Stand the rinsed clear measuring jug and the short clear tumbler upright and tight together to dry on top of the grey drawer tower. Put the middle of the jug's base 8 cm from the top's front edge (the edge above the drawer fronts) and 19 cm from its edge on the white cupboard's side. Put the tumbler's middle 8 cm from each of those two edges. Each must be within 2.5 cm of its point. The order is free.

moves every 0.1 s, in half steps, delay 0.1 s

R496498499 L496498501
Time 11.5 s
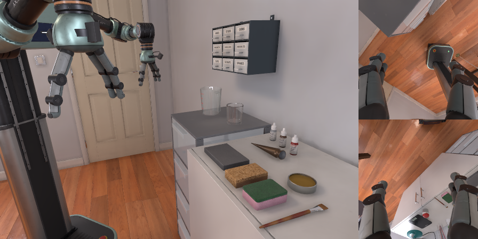C518 R456519353500600500545500590126t500425646i512574647m488574647e388487386 L460535527500600500456500410126t500575645i512426647m488426647e414472592

R496502499 L496502501
R496514499e502512498 L496514501e500522498
R496532499e502530498 L496530501e500534500
R498546500e502542500 L496544501e498554498
R498554500e500546500 L496552499e493574493
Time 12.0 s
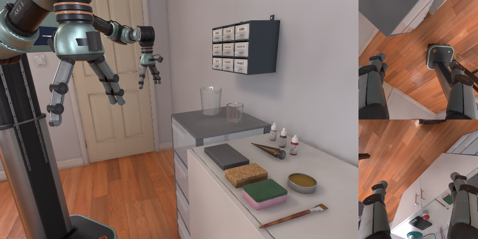C518 R456525353500600500544500590126t500425646i512574647m488574647e388492386 L460541528500600500456499410126t500575645i512426647m488426647e414479592

R498552500e500546500 L496550499e493570493
R496548499e500546500 L496546501e497560495
R496542499e502542498 L496542501e498552498
R496540499e502540498 L496540501e500548498
R496542499e502542498 L496542501e500550498
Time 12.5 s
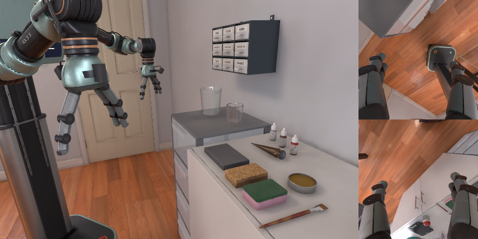C518 R456538353500600500544500590126t500425646i512574647m488574647e388505387 L460554527500600500456500410126t500575645i512426647m488426647e413493592

R496538499e502542498 L496538501e502542500
R496526499e502534498 L496524499e506524503
hold
L498498502
R496498499
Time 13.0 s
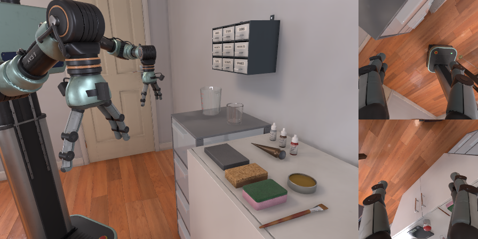C518 R456543353500600500544500590126t500425646i512574647m488574647e388512386 L460560527500600500456500410126t500575645i512426647m488426647e414497592

hold
hold
L515494496499496494500t500495500i500505500m500505500
L538486491498492488500t500488500i500512500m500512500
L563480483497486479500t500488500i500512500m500512500
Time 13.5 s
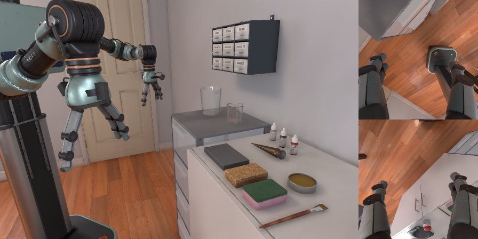C518 R456544353500600500545500590126t500425646i512574647m488574647e388512386 L464559526504600499458500409120t500569646i512432647m488432647e414503590

L578476479498484475500t500497501i500501501m500501501
L586476476498482473500t500487502i500509502m500509502
L593476475498480471500t500500499i500503499m500503499
L597478474498478469500t500501499i500501499m500501499
L597480474498478469500t500501499i500499499m500499499
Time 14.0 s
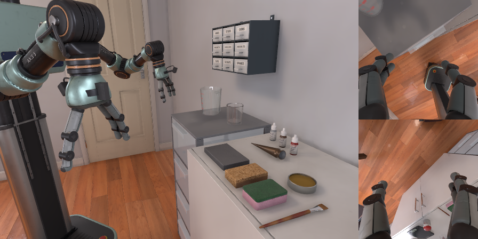C518 R456544353500600500544500590126t500425646i512574647m488574647e388512386 L488553520526597498474505403103t500561646i512441647m488441647e418526571

L595486475496480469500t500484501i500511501m500511501
L597490474496480469500t500497500i500503500m500503500
L599494474497480467500t500505499i500497499m500497499
L597498474499480467500
L599502474499478467500t500505499
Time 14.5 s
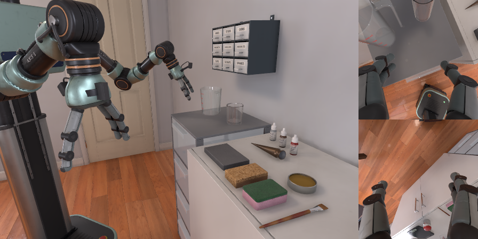C518 R456544353500600500544500590126t500425646i512574647m488574647e388512386 L514552513549587502494506400102t500560646i512441647m488441647e423536549

L599504474496478469500
L597508476496480469500
L592510477498482469500
L580512479498484471500
L569510482498484475500
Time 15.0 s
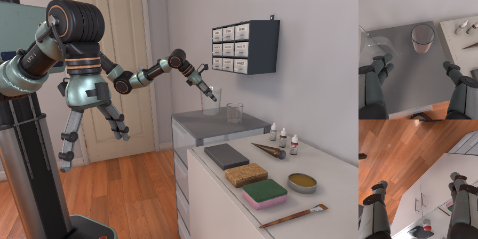C518 R456544353500600500544500590126t500425646i512574647m488574647e388512386 L539554507568573510512503401105t500562646i512440646m488440646e429536530

L557508486499488482500
L544506488498490484500
L523504493
L506500499
hold
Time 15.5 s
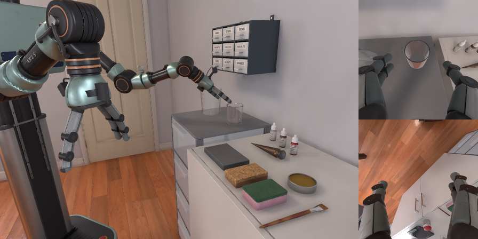C518 R456544353500600500544500590126t500425646i512574647m488574647e388512386 L549556504574566515519500402105t500562646i512440646m488440646e432533523

hold
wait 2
L496496501
L495496503
hold
hold
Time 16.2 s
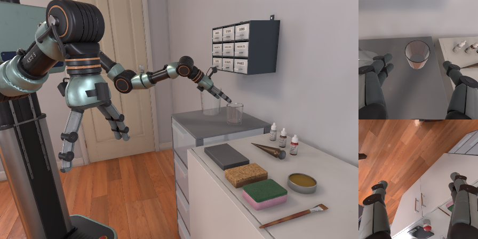C518 R456544353500600500544500590126t500425646i512574647m488574647e388512386 L548556505574566514519500402105t500562646i512440646m488440646e431534523

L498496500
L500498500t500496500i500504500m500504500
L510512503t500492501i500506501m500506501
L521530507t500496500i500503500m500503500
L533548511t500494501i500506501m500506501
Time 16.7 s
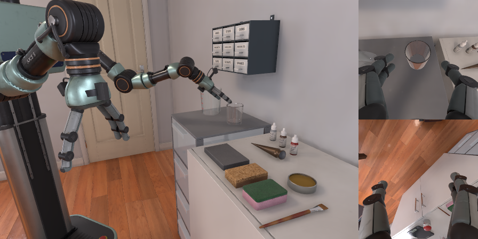C518 R456544353500600500544500590126t500425646i512574647m488574647e388512386 L551559505574566515519500402095t500556646i512444647m488444647e433532523

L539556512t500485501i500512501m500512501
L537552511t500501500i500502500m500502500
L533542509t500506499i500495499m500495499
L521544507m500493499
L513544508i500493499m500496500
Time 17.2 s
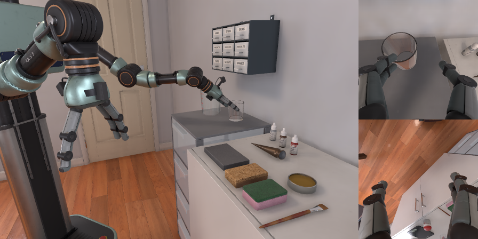C518 R455543353500600500545500590126t500425646i512574647m488574647e388512386 L560567507575564516519501402093t500556646i512446647m488444646e440524518

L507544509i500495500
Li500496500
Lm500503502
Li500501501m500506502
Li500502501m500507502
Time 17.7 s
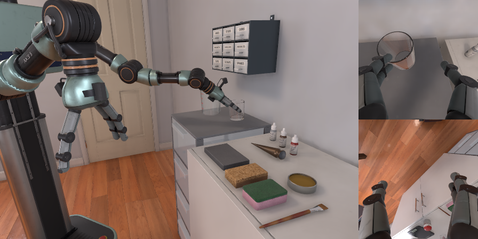C518 R455544353500600500544500590126t500425646i512574647m488574647e388511386 L561568507575564518520504402101t500557646i512440645m488438645e441522517

L497534506t500505499i500498501m500504502
L495518505t500513500i500489502m500494503
L492496503t500514501i500487502m500493503
L488480500490498501500t500509501i500489501m500492502
L486470498492494497500t500507500i500491499m500492500
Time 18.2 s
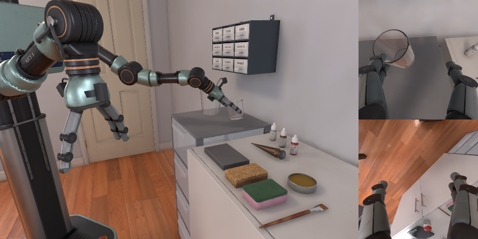C518 R456544353500600500544500590126t500425646i512574647m488574647e388512386 L560567507573566517520502402126t500571646i512426647m488429648e440525518

L480470495497484493500t500504499i500493498
L479480491499476492500i500498499m500498499
R494498499 L483488489501470492500i500504501m500502500
L489494490503470494500i500505501m500503500
L493496495503474494500i500503500m500500498
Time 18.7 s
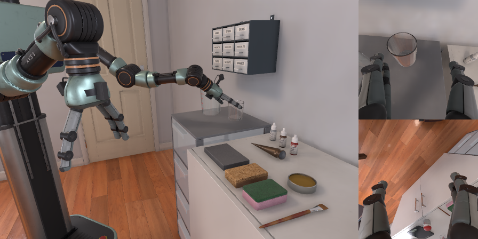C518 R455544353500600500545500590126t500425646i512574647m488574647e388512386 L557563506572562532540500408126t500575645i512424647m488429650e439525512

L494496497503482496500
R496498501 L494496501500490498500
hold
hold
hold
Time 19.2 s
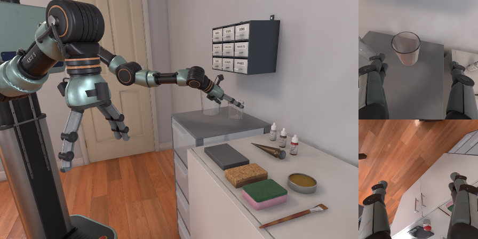C518 R456544353500600500544500590126t500425646i512574647m488574647e388512386 L556563506570560538548500412126t500575645i512426646m488427647e440523509

L498498500
R498500500
R498504500e502502498 Le503502496
R498510502e502508498 L496496501e502512498
R496518501e502514498 Le502518500
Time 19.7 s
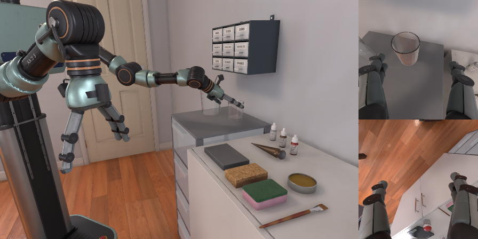C518 R456545353500600500545500590126t500425646i512574647m488574647e388513386 L556563505570560538548500412126t500575645i512426646m488426647e440524509

R498522502e502518498 Le504518499
R498526500e502524498 Le504522499
R498530500e502528498 Le504528499
R496534501e502532498 Le504530499
R496538501e502536498 Le506530499
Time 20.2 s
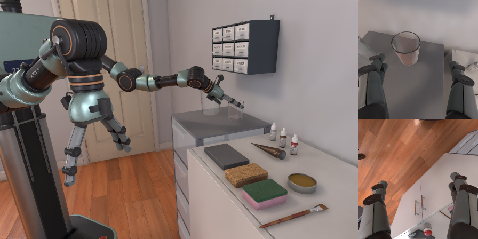C518 R456553353500600500544500590126t500425646i512574647m488574647e388521386 L557563506570560538548500412126t500575645i512426646m488426647e440532510

R496542501e502538498 Le507532497
R498542500e502538498 L496496499e507534497
R498542500e502538498 Le508532497
R498542502e502540498 Le508532497
R496542501e502542498 Le509530495
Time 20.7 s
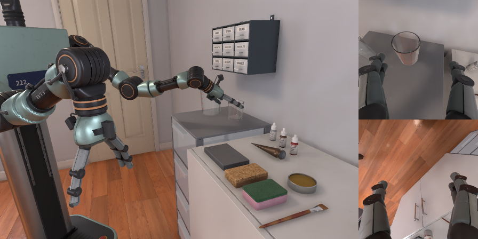C518 R456564353500600500544500590126t500425646i512574647m488574647e388532386 L556563506570560538548500412126t500575645i512426646m488426647e441542510

R496542501e502540498 Le511530496
R496542499e502540498 Le511528496
R498538500e502534498 Le509524495
R498534500e502530498 Le509522495
R498532502e502528498 Le509520495
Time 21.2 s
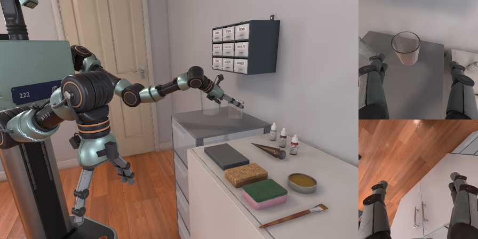C518 R456575353500600500544500590126t500425646i512574647m488574647e388543386 L556563505570560538548500412126t500575645i512426646m488426647e443550509

R498526502e502524500 Le507516495
R498520502e502518500 L498498502e507510497
R496516501e502514498 Le505508497
R496512501e500510498
R498506500
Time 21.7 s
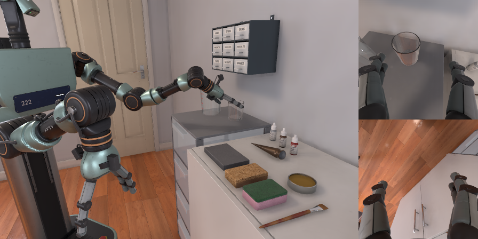C518 R456581353500600500544500590126t500425646i512574647m488574647e388549386 L556563506570560538548500412126t500575645i512426646m488426647e444553509

R498502500
hold
hold
L507510507500498500500
L516518514500494500500
L521522521500492500500
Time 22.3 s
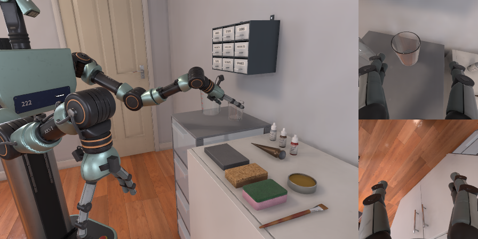C518 R456581353500600500544500590126t500425646i512574647m488574647e388549386 L558565507569560540550500413126t500575645i512426646m488426647e445552509

L521522521500492498500
L519524521500492498500
L519522519500492500500
L519520521500494500500
L519516523
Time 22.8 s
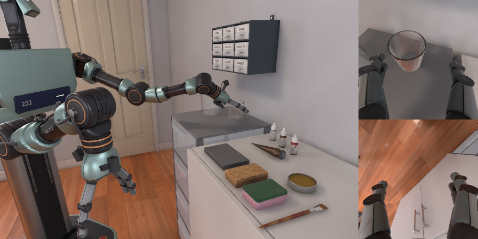C518 R456581353500600500544500590126t500425646i512574647m488574647e388549386 L564571512566560545556500417126t500575645i512426646m488426647e449544509

L517512523500504500500
L515504522500508500500
L511502520500510500500
L508500515500508498500
L501500508
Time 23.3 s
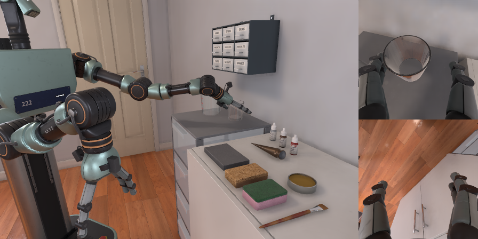C518 R456581353500600500544500590126t500425646i512574647m488574647e388549386 L569574517569560541551500414126t500575645i512426646m488426647e451541512

L497498504500502500500
hold
hold
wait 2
L494496501
L492496501
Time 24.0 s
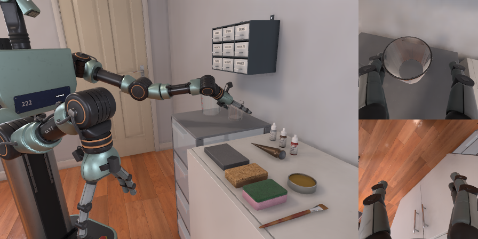C518 R456581353500600500544500590126t500425646i512574647m488574647e388549386 L569574518569560540550500414126t500575645i512426646m488426647e451542512

hold
hold
hold
L496496499t500495500i500506500m500505500
hold
Lt500495500i500505500m500505500
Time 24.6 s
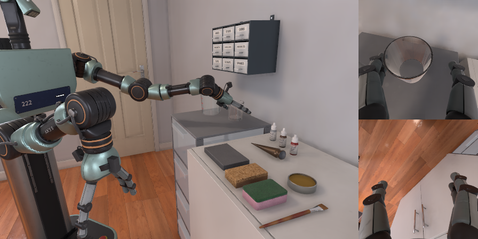C518 R456581353500600500544500590126t500425646i512574647m488574647e388549386 L569574518569560540550500414123t500571646i512431647m488431647e451542512

Lt500496500i500505500m500504500
Lt500496500i500505500m500505500
Li500505500m500504500
Lt500497500i500504500m500504500
Lt500497500i500504500m500504500
Lt500497500i500499500m500504500
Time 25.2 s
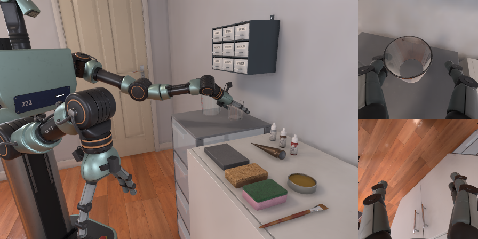C518 R456581353500600500544500590126t500425646i512574647m488574647e388549386 L569574518569560540550500414109t500564646i512438647m488439647e451542512

Lt500497500i500499500m500504500
Lt500497500m500499500
Lt500497500m500499500
Lt500497500
Lt500497500
hold
Lt500498500
hold
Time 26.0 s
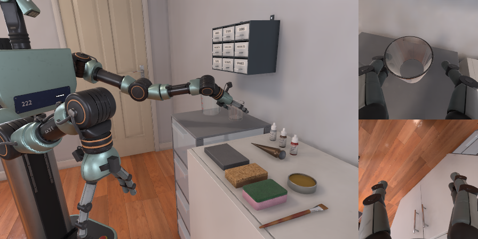C518 R456581353500600500544500590126t500425646i512574647m488574647e388549386 L569574517569560540550500414102t500557646i512438647m488439647e451542512

hold
Lt500503500
Lt500497501i500505501m500505501
Lt500499500i500503500m500503500
Lt500498500i500504500m500499500
Lt500499499i500504499
Li500499500
hold
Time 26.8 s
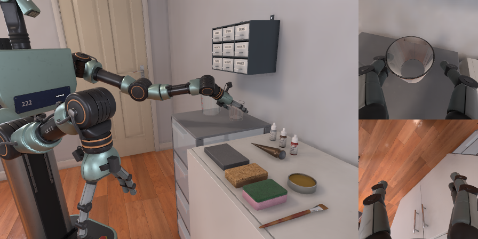C518 R456581353500600500544500590126t500425646i512574647m488574647e388549386 L569574517569560540550500414098t500555645i512440647m488439647e451542512

Lt500499500
Lt500498500
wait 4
Lt500499501i500504501m500503501
Lt500490501i500511501m500510501
Lt500499500i500504500m500503500
Lt500502499i500497499m500502499
Lm500501499
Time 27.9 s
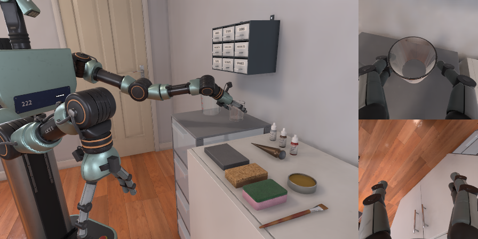C518 R456581353500600500544500590126t500425646i512574647m488574647e388549386 L569574518569560540550500414089t500550646i512444647m488445647e451542512

Lt500501499m500503499
Lt500498500m500504500
Lt500497500m500499500
Lm500499500
hold
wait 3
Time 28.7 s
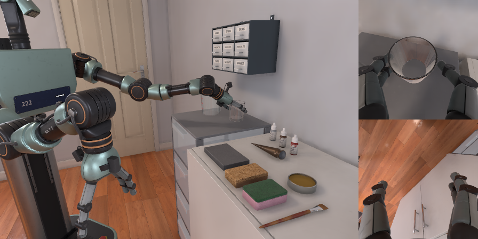C518 R456581353500600500544500590126t500425646i512574647m488574647e388549386 L569574517569560540550500414089t500549645i512440646m488446647e451542512

Lt500498501i500505501m500505500
Lt500489500i500513501m500512500
Lt500501500i500505500m500501500
Lt500503500i500503500m500497500
Lt500505500i500503499
Lt500501500
Lt500498500i500504500
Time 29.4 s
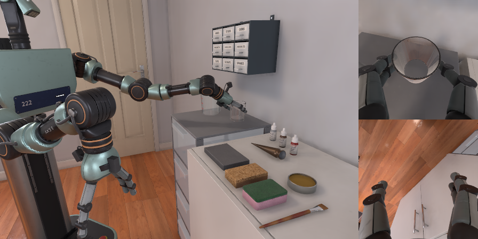C518 R456581353500600500544500590126t500425646i512574647m488574647e388549386 L569574518569560540550500414082t500547646i512451646m488447647e451542512

Lt500497500i500505500
Li500501500
hold
Li500499500
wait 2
Lt500497500i500506500m500506500
Lt500488499i500513500m500513500
Lt500479497i500519499m500519500
hold
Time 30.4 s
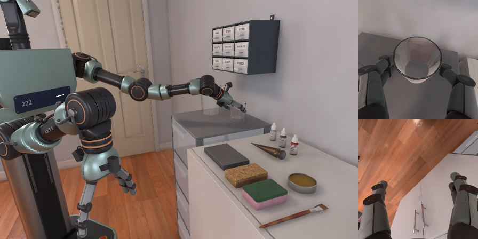C518 R456581353500600500544500590126t500425646i512574647m488574647e388549386 L569574517569560540550500414071t500542645i512454647m488455647e451542512

L496492501t500477495i500523497m500516498
L496486499
L492478497m500516498
L489472494
L483472491
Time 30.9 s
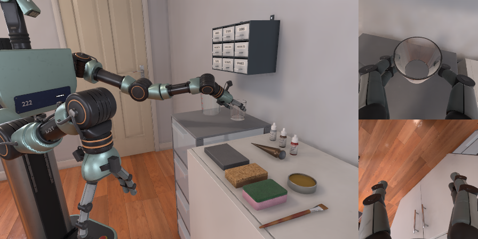C518 R456581353500600500544500590126t500425646i512574647m488574647e388549386 L568571517569560540550500414069t500541645i512455647m488456647e450543512

L482470487
L485480490
L491490495
hold
hold
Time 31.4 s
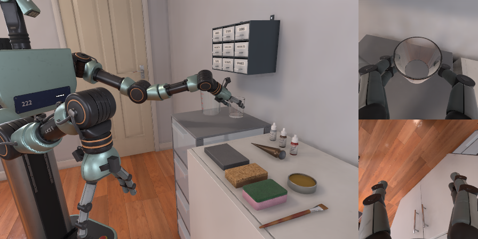C518 R456581353500600500544500590126t500425646i512574647m488574647e388549386 L566568515569560540550500414069t500541645i512455647m488456647e449545512

hold
hold
hold
L498494500
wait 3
L480494487
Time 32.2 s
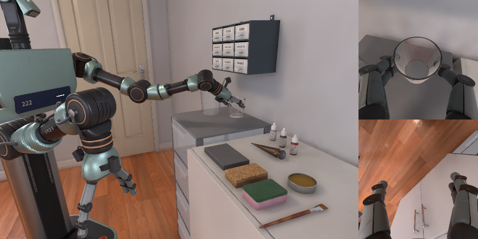C518 R456581353500600500544500590126t500425646i512574647m488574647e388549386 L567568515569560540550500414069t500541645i512455647m488456647e450544512

L462494472
L442498455
L431496448
L421496444
L413496445
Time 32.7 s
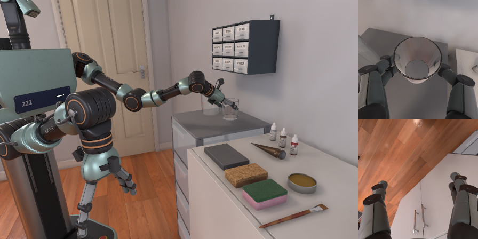C518 R456581353500600500545500590126t500425646i512574647m488574647e388549386 L553568504569560540550500413069t500541645i512455647m488456647e441557508

L412496449
L416496453
L421496460
L430496468
L439500475
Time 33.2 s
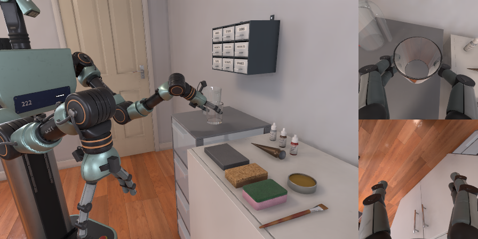C518 R456581353500600500544500590126t500425646i512574647m488574647e388549386 L533567493569560540550500413069t500541645i512455647m488456647e428569501

L447506478
L466516487
L481524493
L492526499
L496518499
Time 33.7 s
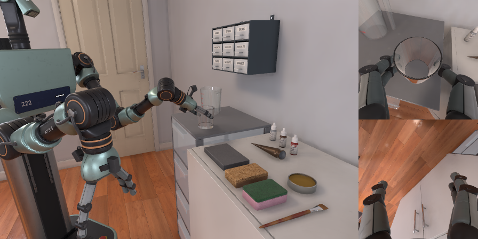C518 R456581353500600500544500590126t500425646i512574647m488574647e388549386 L525572490569560540550500414069t500541645i512455647m488456647e421574498

L496508501
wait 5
L500498500
L500500502
L500500502
hold
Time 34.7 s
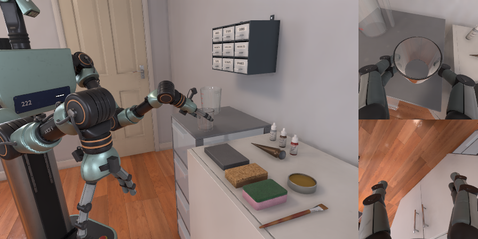C518 R456581353500600500545500590126t500425646i512574647m488574647e388549386 L525574490569560541550500414069t500541645i512455646m488456647e421574499

hold
Lt500485499i500518499m500512500
Lt500501502i500499502m500494501
Lt500530499i500476499m500470498
Lt500549488i500452488m500454489
L500500502t500549482i500456486m500452482
Lt500532483i500472486m500471485
Lt500516488i500483488m500484489
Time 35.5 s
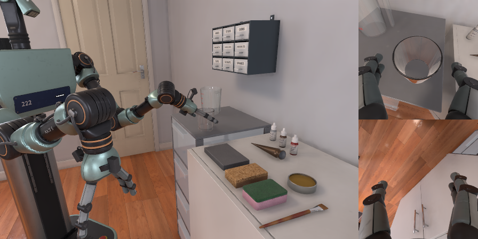C518 R456581353500600500544500590126t500425646i512574647m488574647e388549386 L525574490569560541550500414126t500591634i512411638m488408636e421574499

hold
hold
L496474499t500491508i500510506m500509506
L492448499t500489510i500513509m500513509
L490418499t500488509i500513508m500513508
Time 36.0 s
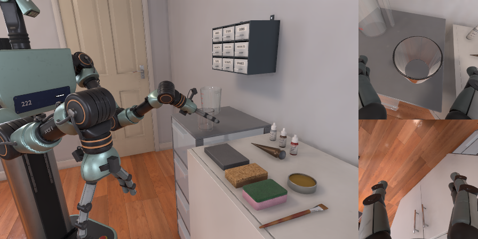C518 R456581353500600500544500590126t500425646i512574647m488574647e388549386 L525571490569560540550500414126t500596631i512405634m488403632e422573498

L493410507500496500500t500487509i500510506m500510506
L507414537498486502500t500495504i500506504m500508505
L520436574495478505500t500497503i500504503
L526462597495472505500t500496502i500504502m500505503
L529472605493470505500t500496502i500502501m500501501
